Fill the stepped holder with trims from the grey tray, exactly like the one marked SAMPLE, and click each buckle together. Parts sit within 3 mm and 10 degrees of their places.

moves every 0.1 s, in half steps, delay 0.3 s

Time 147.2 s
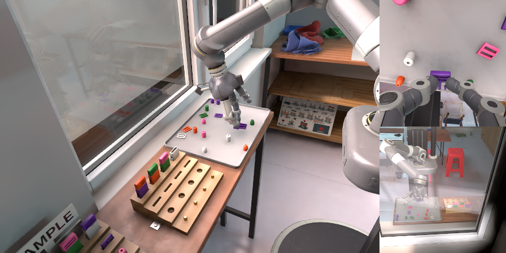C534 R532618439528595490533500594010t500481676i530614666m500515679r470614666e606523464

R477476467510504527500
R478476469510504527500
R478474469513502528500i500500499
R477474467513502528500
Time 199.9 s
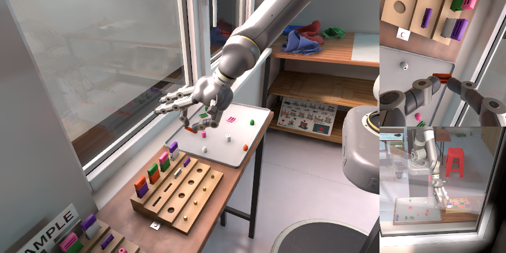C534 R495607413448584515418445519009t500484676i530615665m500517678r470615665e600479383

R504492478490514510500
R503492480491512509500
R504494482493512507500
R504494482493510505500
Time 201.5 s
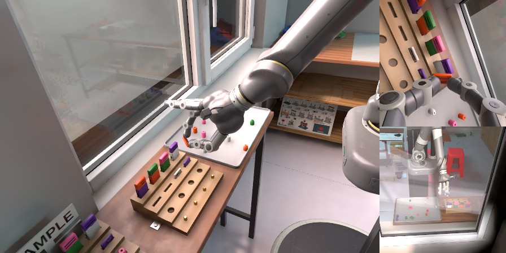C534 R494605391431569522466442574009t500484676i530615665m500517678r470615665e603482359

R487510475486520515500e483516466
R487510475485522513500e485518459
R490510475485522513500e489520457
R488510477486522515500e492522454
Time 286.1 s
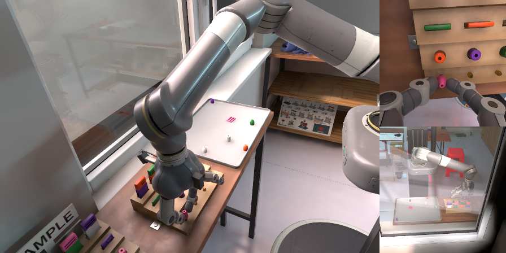C534 R488625348503600504559495580011t500481676i530617663m500515678r470617663e546529419

R500504500
R500504500
R500504500
hold
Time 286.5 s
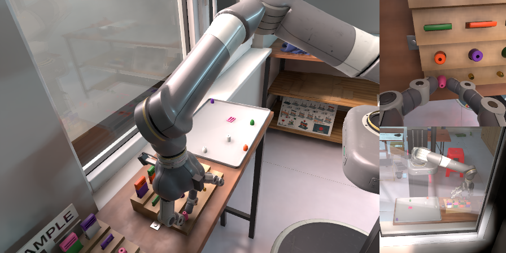C534 R488626348503600504559495580011t500481676i530617663m500515678r470617663e546529419

hold
hold
R500500500t500501500m500499500
Rt500501500m500499500
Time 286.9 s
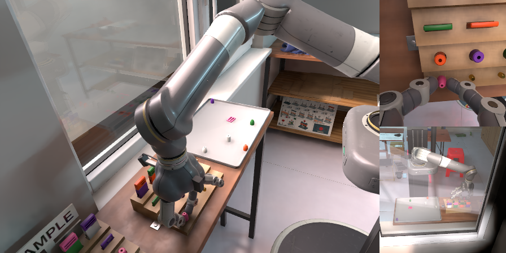C534 R488627348503600504559495580011t500481676i530617663m500515678r470617663e546529418

Rt500498500m500502500
Rt500497500m500503500
Rt500495500m500504500
Ri500501499m500506500r500501499
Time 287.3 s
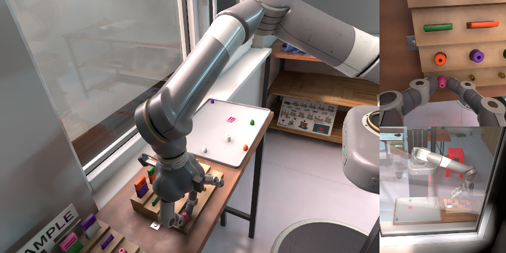C534 R488627348503600504559495580012t500480676i530617663m500515679r470617663e546529418

Rt500498500i500504497r500504497
Ri500506495m500503499r500506495
hold
Ri500504497r500503497
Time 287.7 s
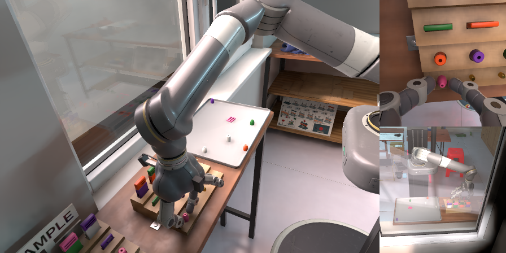C534 R488627348503600504559495580022t500476676i530618662m500521679r470619662e546529418

R500498500r500502498
R500494500i500501499
R500488500
R501484502
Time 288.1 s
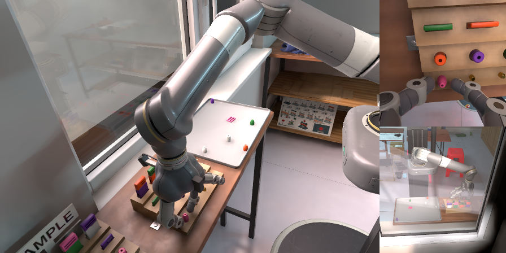C534 R488627348503600504559495580023t500476676i530625657m500522678r470623658e546529418

R501480502i500501499
R500476500
R500480500
hold
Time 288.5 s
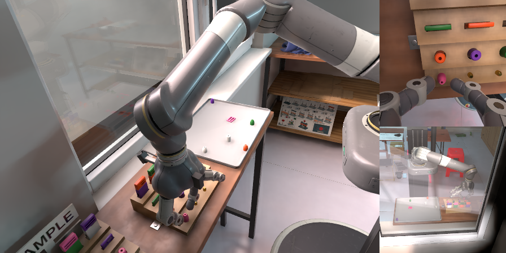C534 R488624348503600504559495581023t500476676i530624657m500522678r470624657e547527418

hold
hold
R501484504
R507468513500504500500e514486510
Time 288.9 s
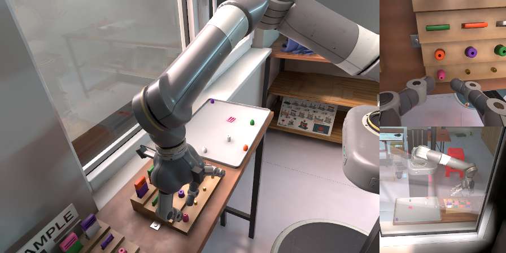C534 R488621348503600504559495580023t500476676i530625657m500522678r470624657e547526418

R518472536500512500500
R529484558500520500500
R534490572500524500500
R538492576502524499500e552472549
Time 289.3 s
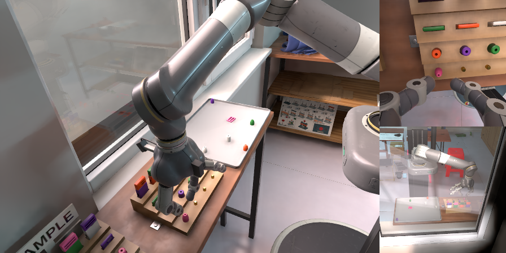C534 R490616352503600504562495578023t500476676i530625657m500522678r470624657e551523421

R538494576500524497500
R536494578499526498500
R534496582502526499500
R529498582502526499500e554482535
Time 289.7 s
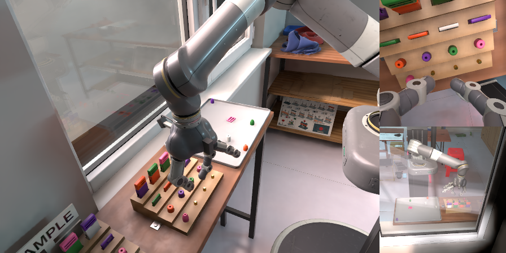C534 R498615368504600503576495565023t500476676i530625657m500522678r470624657e563516432

R518502583500528497500e547490535
R507504586500530497500e540494528
R499506584500530500500e535496524
R495506585500530500500e530498521
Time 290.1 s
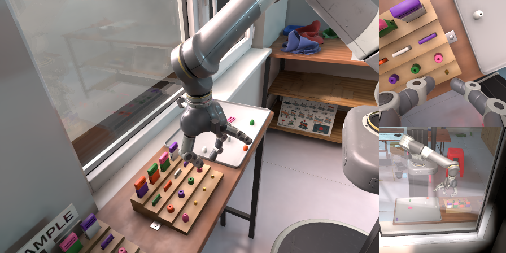C534 R504614387504600503588495547023t500476676i530625657m500522678r470624657e576511440

R496506587502530499500e524500520
R495510580502528499500e521504519
R496526557502518499500e509512516
R499540533501510502500e498518514
